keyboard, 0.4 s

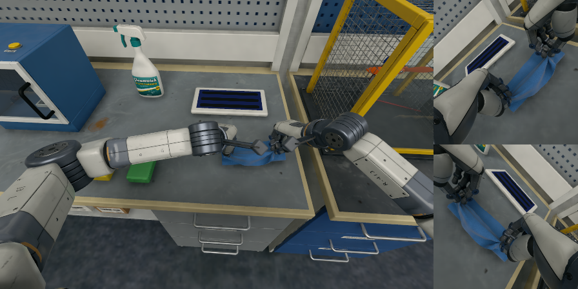R 180 463 348, -9 100 2, -35 -5 94, 0, tips 16 43 122, 21 56 124, 4 58 124, -12 53 122, -28 56 109. L 35 462 336, 8 100 3, -25 5 -97, 0, tips 16 -45 121, 22 -58 125, 4 -56 124, -12 -53 121, -28 -55 109. Camera 1336, 0 78 62, 100 0 0

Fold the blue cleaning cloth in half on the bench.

R> a1 r40 s5 k1 e1 L> a1 r40 s2 k1 e1
